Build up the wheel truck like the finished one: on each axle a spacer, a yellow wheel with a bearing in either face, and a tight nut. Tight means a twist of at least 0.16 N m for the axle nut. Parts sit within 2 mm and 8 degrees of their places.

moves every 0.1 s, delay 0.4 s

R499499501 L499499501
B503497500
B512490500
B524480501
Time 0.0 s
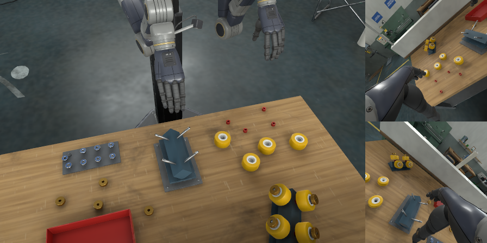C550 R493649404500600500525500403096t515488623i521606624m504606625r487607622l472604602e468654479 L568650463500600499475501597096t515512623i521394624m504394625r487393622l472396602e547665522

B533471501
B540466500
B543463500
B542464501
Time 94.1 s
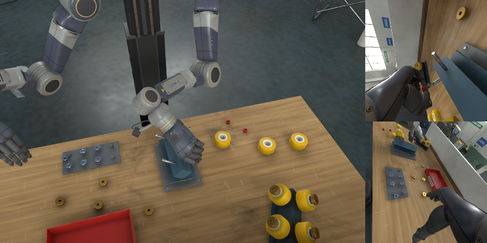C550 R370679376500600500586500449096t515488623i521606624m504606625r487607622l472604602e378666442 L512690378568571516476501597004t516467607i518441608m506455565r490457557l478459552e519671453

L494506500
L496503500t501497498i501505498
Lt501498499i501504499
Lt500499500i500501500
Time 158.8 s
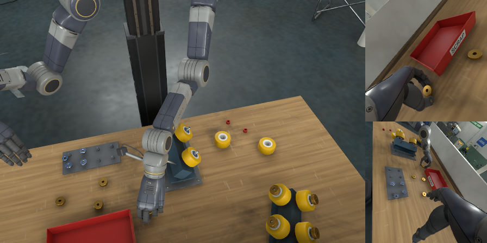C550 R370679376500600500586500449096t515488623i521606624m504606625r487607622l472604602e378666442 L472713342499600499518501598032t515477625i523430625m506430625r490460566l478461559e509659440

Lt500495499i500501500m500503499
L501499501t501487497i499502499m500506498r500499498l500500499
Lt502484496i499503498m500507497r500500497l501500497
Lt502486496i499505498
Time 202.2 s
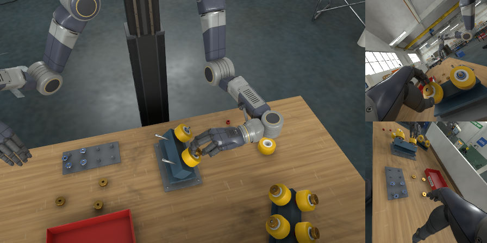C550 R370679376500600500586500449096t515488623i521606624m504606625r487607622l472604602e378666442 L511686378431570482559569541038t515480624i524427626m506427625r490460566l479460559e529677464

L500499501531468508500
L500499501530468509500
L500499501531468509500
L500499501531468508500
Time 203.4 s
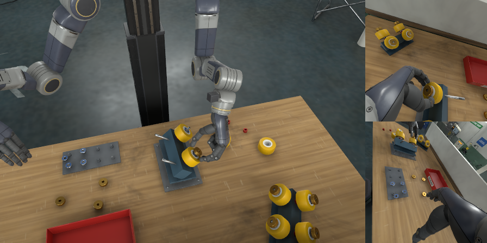C550 R370679376500600500586500449096t515488623i521606624m504606625r487607622l472604602e378666442 L511686377432571482435453561038t515480624i524427626m506427625r490460566l479460559e519679468

hold
Lt500498500i500504500m500503500
Lt500495500i500506500m500505500
Li500506500m500505500
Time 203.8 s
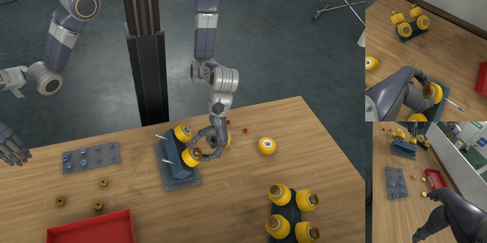C550 R370679376500600500586500449096t515488623i521606624m504606625r487607622l472604602e378666442 L512685378432571482429442541038t515480624i524427626m506427625r490460566l479460559e518677463

Lt500496500i500507500m500505500
Lt500496500i500507500m500505500
Lt500496500i500507500m500505500
Lt500496500i500502499m500501500
Lt500496499i499504499m500503499
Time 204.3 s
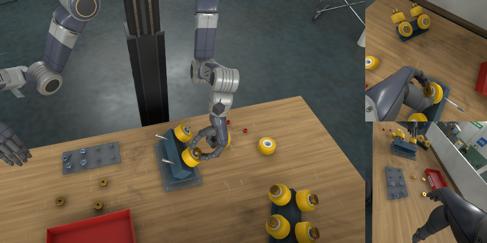C550 R370679376500600500586500449096t515488623i521606624m504606625r487607622l472604602e378666442 L512685378432571482429442541028t515476624i524433626m506432625r490460566l479460559e518677463

Lt500489497i499507497m500505497r500500497l500500498
L500500501t501483495i498511497m500509496
Ll501500497
L501499501497503499500t501483495m499509497r500500497
L501500502494506498500l501500498
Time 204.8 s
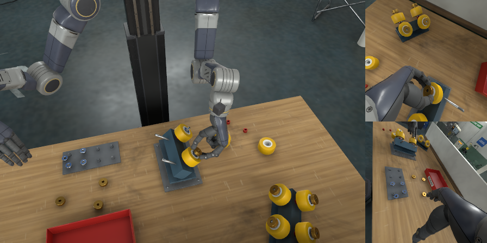C550 R370679376500600500586500449096t515488623i521606624m504606625r487607622l472604602e378666442 L512685378432571482429442541023t516473624i524437626m506434626r490460565l479460559e518677463

L500500502489511497500r500500497l500500498
L500500501484517496500
L500500502479522495500r500499497l500500498
L500500502476524494500
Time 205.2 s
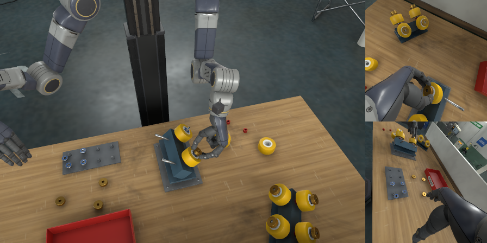C550 R370679376500600500586500449096t515488623i521606624m504606625r487607622l472604602e378666442 L512686377432571482431445547021t516472624i524438626m506435625r490460562l479460556e519677465

L500501502475525494500i499510497r500499497l500499498
L501501502474526494500
L501501502474526494500
L500501501474526494500t499484495r500499499l500499499
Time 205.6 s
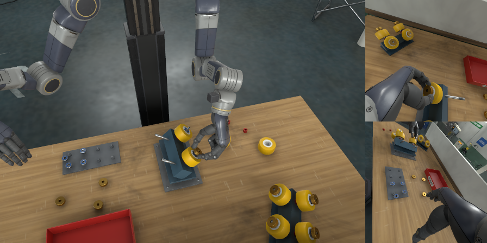C550 R370679376500600500586500449096t515488623i521606624m504606625r487607622l472604602e378666442 L512686377432571482444465575021t516472624i524437626m506435625r490459559l479460554e520680472

L500501501474526494500
L501501502475526494500
L501501502475526493500t500483495r500499499
L501502502474526493500
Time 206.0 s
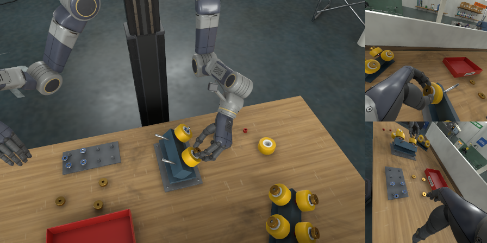C550 R370679376500600500586500449096t515488623i521606624m504606625r487607622l472604602e378666442 L511685378431571482478503597021t516472624i525438626m506435625r490459557l478459552e521682480

L501502502474526494500
L501502502475526494500
L501502502475526494500
L501502501474527494500
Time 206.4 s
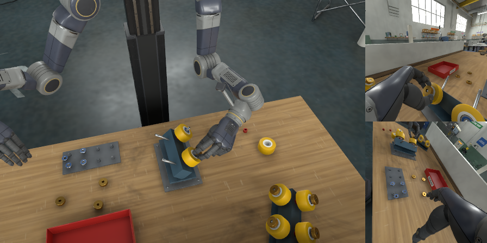C550 R370679376500600500586500449096t515488623i521606624m504606625r487607622l472604602e378666442 L511685378432571482518541589021t516472624i525438626m506436625r490458556l478459551e523682478

L501502501474527493500
L502501501475526493500
L502501500475526493500
L501501500475526493500
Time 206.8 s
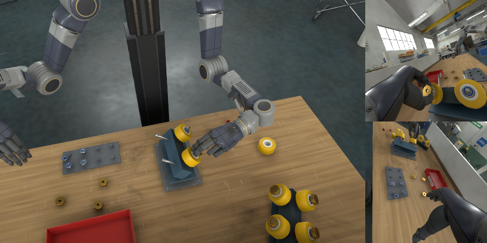C550 R370679376500600500586500449096t515488623i521606624m504606625r487607622l472604602e378666442 L511685378431569481556568547021t516472624i525438626m506435625r490457556l478459551e530676464

L501501500477524494500
L501501499480521494500t499484495
L501500500485516495500
L501500500490511497500
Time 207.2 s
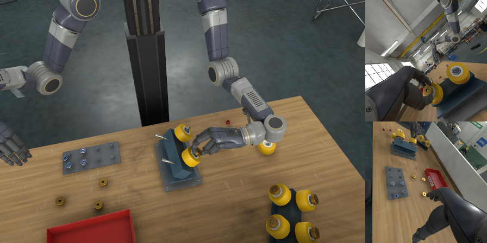C550 R370679376500600500586500449096t515488623i521606624m504606625r487607622l472604602e378666442 L511686378430569482571570494021t516472624i525438626m506435625r490457556l478459551e537667451

L500500500495506498500
Lt498485496i497511496
hold
hold
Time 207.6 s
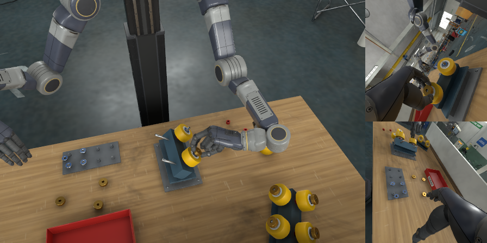C550 R370679376500600500586500449096t515488623i521606624m504606625r487607622l472604602e378666442 L511686378430569482570560460020t516472624i525437626m506435625r490457556l478459551e540659443

Lt499490497i499507498m500505498
Lt500498500i500501500m500501500
Lt501501500i501499500m500499500
Lt500502500i500497500m500498500
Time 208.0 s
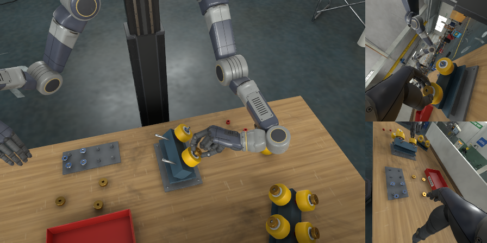C550 R370679376500600500586500449096t515488623i521606624m504606625r487607622l472604602e378666442 L511686378430570483569559459022t516472624i524437626m506434625r490457556l478459551e540659443

Lt500503500i500497500m500497500
Lt500506500i500492500m500494500r500501501l500501501
L501499502t499506500i499490499m500494500r500503503l500501504
Lt499503500i499493499m500496500r500502506l500501503
Li499498500l501501506
Li500501500r500500503
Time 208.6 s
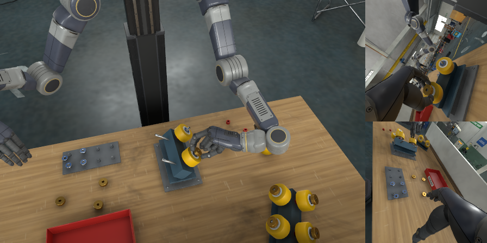C550 R370679376500600500586500449096t515488623i521606624m504606625r487607622l472604602e378666442 L511686378431570483570559459029t516476624i525432626m506431625r490458556l478459551e540659443

L500499501501499501500r500500502l501501504
L500499501504495501500m501500500r500500502
L500499502509490502500t500501500r500500502
L501499502516483504500r500500502l500500501
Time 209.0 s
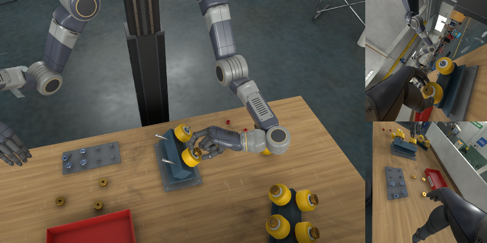C550 R370679376500600500586500449096t515488623i521606624m504606625r487607622l472604602e378666442 L511686378431570483570559459038t515479624i524426625m506427625r490460562l478460556e540659443

L501500502522477506500r500500502
L501499502527472508500
L501499502530469508500
L500499502531468508500
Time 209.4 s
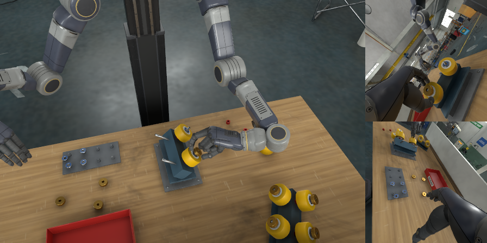C550 R370679376500600500586500449096t515488623i521606624m504606625r487607622l472604602e378666442 L511686378431570482572564473037t515479624i524427625m507427625r490460564l479461559e539662445

L500499502531468509500
L500499502531468509500
L500499501530469508500
L500499501530469508500
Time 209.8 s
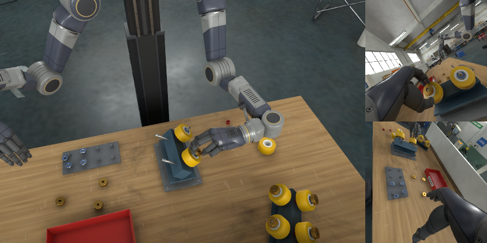C550 R370679376500600500586500449096t515488623i521606624m504606625r487607622l472604602e378666442 L512686378431570482563570534038t515480624i524427625m507427625r490460566l479461560e533673458

L500499501531468508500
L500499501531468509500
L500499501531468509500
L500499500531468508500
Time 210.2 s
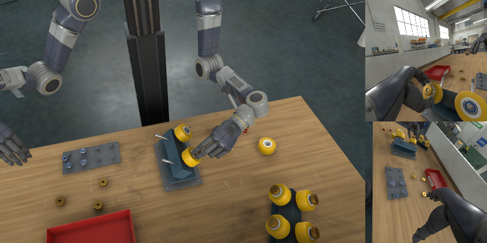C550 R370679376500600500586500449096t515488623i521606624m504606625r487607622l472604602e378666442 L512686378432571482519542589038t515480624i524427625m507427625r490460566l479461560e524681477

L501500500531468508500
L501500500531468508500
L501499500530469508500
L501499500527472507500
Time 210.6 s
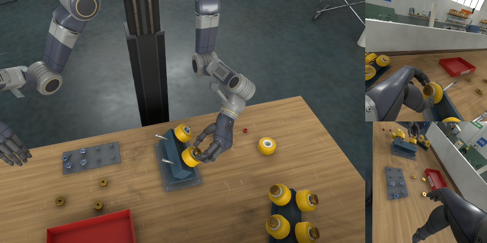C550 R370679376500600500586500449096t515488623i521606624m504606625r487607622l472604602e378666442 L511686378431571482476501597038t515480624i524427625m507427625r490460566l479461560e522682481

L500500501522478505500
L500500501516485504500
L501500501509491502500
L501500502504497501500
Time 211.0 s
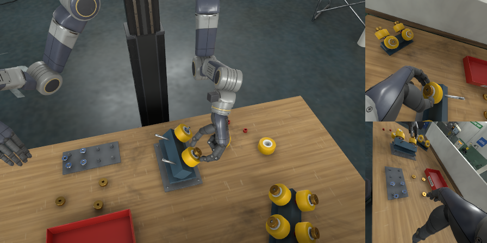C550 R370679376500600500586500449096t515488623i521606624m504606625r487607622l472604602e378666442 L512686378432571481435453560038t515480624i524427625m507427625r490460566l479461560e520679470

hold
L501499501500500500500
Lt500496500i500505500m500505500
hold
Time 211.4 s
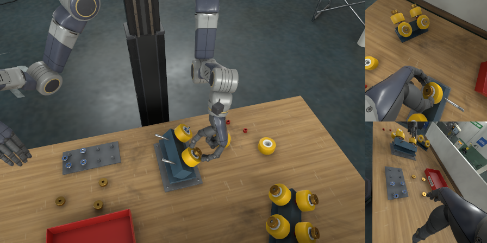C550 R370679376500600500586500449096t515488623i521606624m504606625r487607622l472604602e378666442 L512686378432571482429443541038t515480624i524427625m507427625r490460566l479461560e519677464

Lt500496500m500505500
Lt500497500i500505500m500506500
Lt500497500m500505500
Lt500497500i500505500m500506500
Lt500497500i500505500m500500499
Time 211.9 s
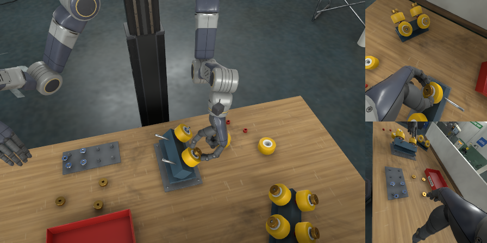C550 R370679376500600500586500449096t515488623i521606624m504606625r487607622l472604602e378666442 L511686378432571482429443541031t515476624i524431625m507431625r490460566l479461560e519677464

Lt500501500i500505500
Lt500495499i499502499m499505498
Lt501489497i499504498m499509497r500500497l500500497
Lt501487497l501500497
Li499505498m500507498r500500497
L500499502499501500500r500500497l501499497
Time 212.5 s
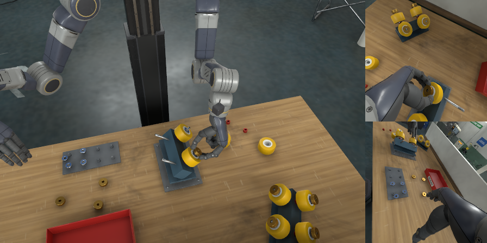C550 R370679376500600500586500449096t515488623i521606624m504606625r487607622l472604602e378666442 L512686378432571482429443541024t515474624i524436626m506435625r490460566l479461560e519677464

L500500502496504499500i499506499m500508498r500500497
L501500501491509498500
L501499501486514497500t500487496i499507498m500509497r500500497l500500498
L500499501481519496500t499486496l500500498
L500499502477523495500r500499497l500500498
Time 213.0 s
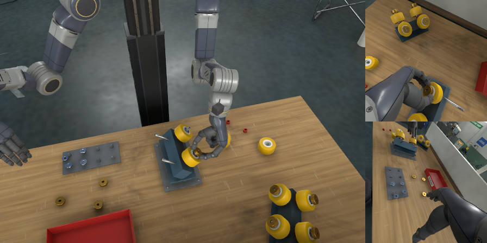C550 R370679376500600500586500449096t515488623i521606624m504606625r487607622l472604602e378666442 L511686378432571482430443543022t516473624i524436625m506435625r490460562l479460556e519677465

L500499502475525494500t500485496i499507498l500499498
L500499501475525493500t500484496i499508498m499509497
L500499501474525494500r499499499
L501500502474526494500l500499499
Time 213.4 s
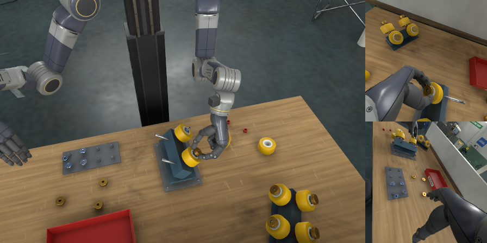C550 R370679376500600500586500449096t515488623i521606624m504606625r487607622l472604602e378666442 L512686378432571482441461571022t516473624i524437625m507436626r490460558l479460553e521681474

L501501502474526494500
L501500502475526494500r500498499
L501500502475526493500
L500501502474526493500
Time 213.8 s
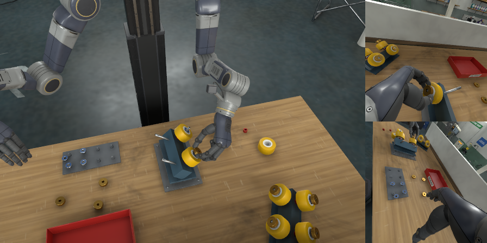C550 R370679376500600500586500449096t515488623i521606624m504606625r487607622l472604602e378666442 L511686377431571482473498596021t516473624i524437625m506436626r490459557l479459552e522682481

L501501502474526494500
L501501502475526494500
L501501501475526493500
L500500501474526493500t498485495
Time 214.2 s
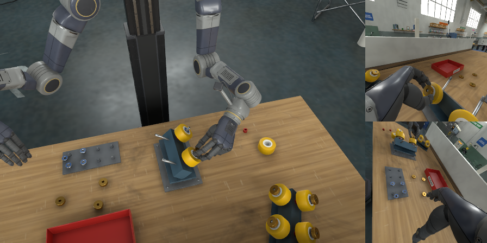C550 R370679376500600500586500449096t515488623i521606624m504606625r487607622l472604602e378666442 L511686378431571482513537592021t516473624i524437625m506436626r490457556l478458551e524681477

L500500502474527493500
L501501501475527493500
L501501501475526493500
L501501502475526493500
